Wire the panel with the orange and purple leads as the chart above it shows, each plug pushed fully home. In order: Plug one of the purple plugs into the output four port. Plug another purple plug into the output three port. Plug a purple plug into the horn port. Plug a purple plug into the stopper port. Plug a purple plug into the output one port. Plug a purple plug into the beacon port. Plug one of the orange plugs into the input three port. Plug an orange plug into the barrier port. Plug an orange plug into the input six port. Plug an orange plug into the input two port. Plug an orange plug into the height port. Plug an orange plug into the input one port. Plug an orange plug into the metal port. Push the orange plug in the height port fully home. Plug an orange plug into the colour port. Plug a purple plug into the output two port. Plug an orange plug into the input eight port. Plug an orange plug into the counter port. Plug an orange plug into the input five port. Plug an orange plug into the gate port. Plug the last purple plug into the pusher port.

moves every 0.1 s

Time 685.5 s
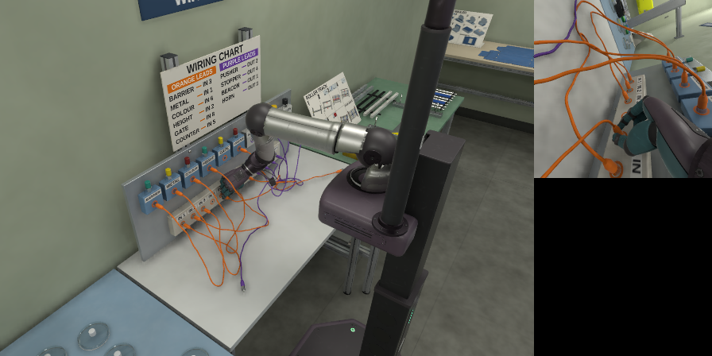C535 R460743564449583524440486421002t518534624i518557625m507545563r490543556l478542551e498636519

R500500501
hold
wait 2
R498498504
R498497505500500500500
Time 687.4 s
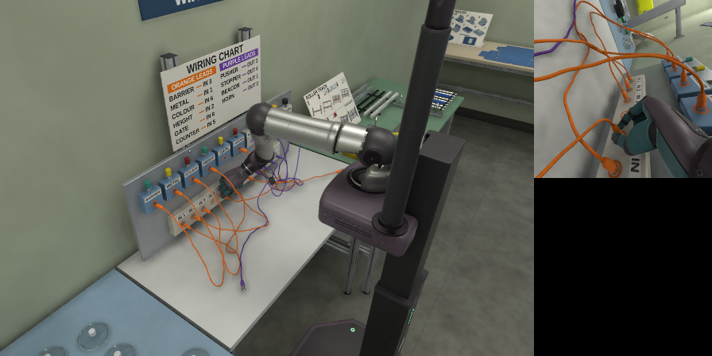C535 R459742564450583523440486421002t521534624i518557625m507545563r490543556l478542551e498635520

hold
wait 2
Rt499513496i501487495
Rt501500500i500499500
R497500503t500498500i500502500
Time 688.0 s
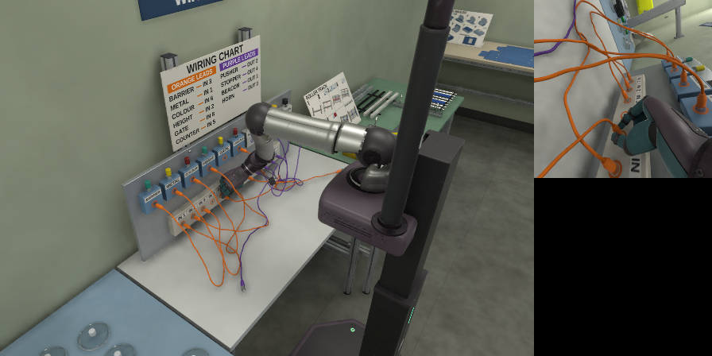C535 R459742564449583524440486421004t521533625i517558626m507545563r490543556l478542551e498635520

Rt499496500i500504500
Rt497495500i499506500m500500502r500499502l500499501
Rt496495500i499507500m500500506r500497503l501497503
Rt496498500i498504500r500498506l500499504
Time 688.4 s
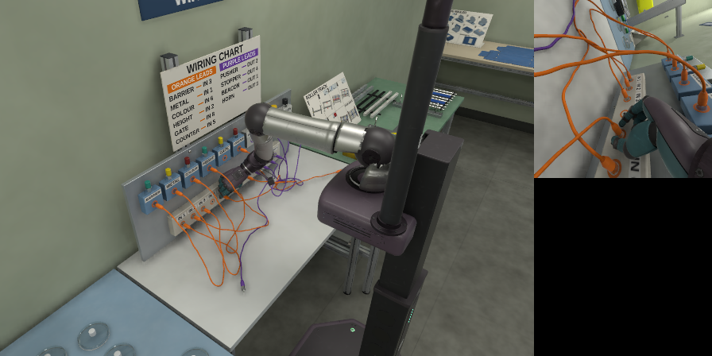C535 R458743565449583524440486421012t518527625i516565626m507544567r490540558l478540553e498636520

R502499500t497500500m500500505r500499504l500499503
R502499500t498501500i499499500r500500503l500501504
Rt499501500m499500502r500500502l501499504
R506494498m499500502r500500502l501499504
R512487495m500500502r500500502
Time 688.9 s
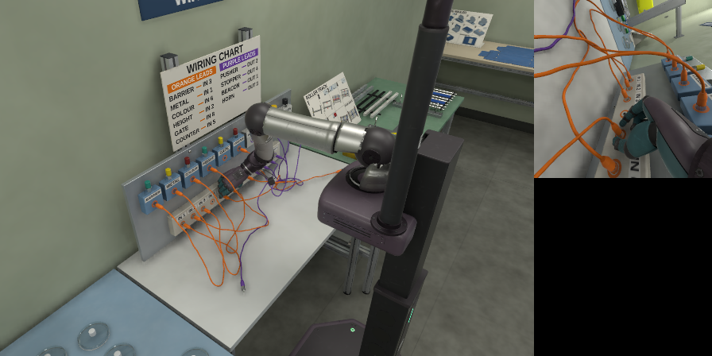C535 R459742565449583524440486421012t515528625i515565626m506544571r490540563l479539558e498635520

R524478493m500500502r500500502
R536472492m500500502r500500502
R551470494e503477500
R565471498m500500502e506481507
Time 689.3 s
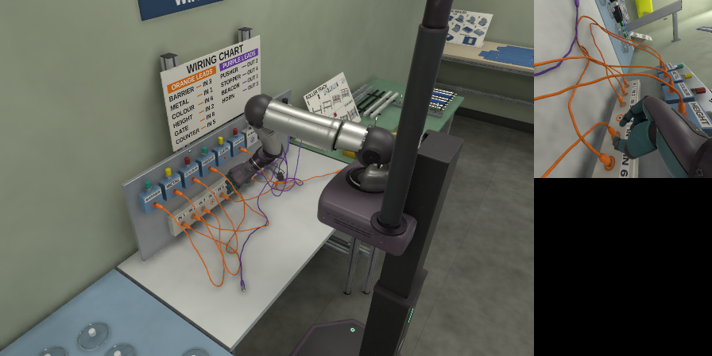C535 R469734563449583524440486421011t515528624i515565626m506544573r490540565l479539559e498627518

R575476500e509487514
R580483497e511494520
R580489494e512501523
R580491492e516504529
